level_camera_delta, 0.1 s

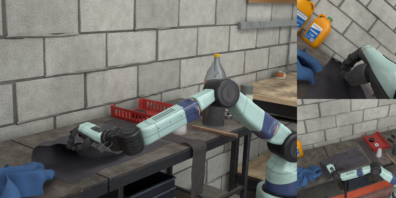R -247 507 1496, -62 68 38, -59 -73 35, 0, tips 16 41 123, 23 53 125, 7 54 125, -10 43 56, -22 42 51. Camera 1524, 1 22 98, 100 -2 0

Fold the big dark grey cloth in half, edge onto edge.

R499517491500503502500t503524489i497488494m498489494r500500500l501499500
